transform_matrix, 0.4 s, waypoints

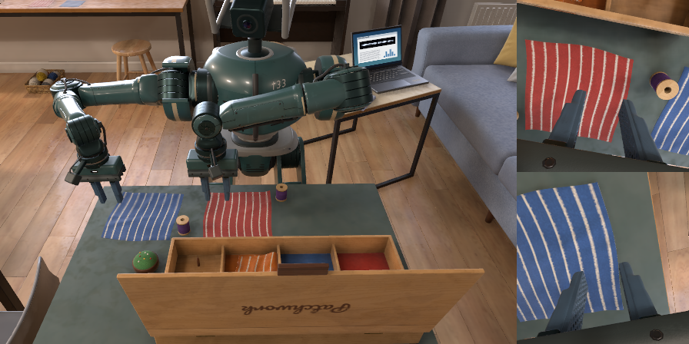R 294 -382 60, 0 7 -100, -6 -100 -7, 35. L 357 -95 123, 0 4 -100, -5 -100 -4, 36. Base. Camera 1060 -9 746, -79 1 -62, 2 100 0
right matrix: 0.998 -0.057 0.003 0.294 -0.057 -0.996 0.074 -0.382 -0.001 -0.074 -0.997 0.060; gripper: 0.035
left matrix: 0.999 -0.046 -0.001 0.357 -0.046 -0.998 0.036 -0.095 -0.002 -0.036 -0.999 0.123; gripper: 0.036
base: 0.000 0.000 0.000

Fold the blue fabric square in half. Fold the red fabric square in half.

right matrix: 0.998 -0.066 0.002 0.294 -0.066 -0.996 0.066 -0.382 -0.002 -0.066 -0.998 0.035
left matrix: 0.999 -0.043 -0.003 0.306 -0.043 -0.998 0.037 -0.124 -0.005 -0.037 -0.999 0.073
base: -0.001 0.000 0.000
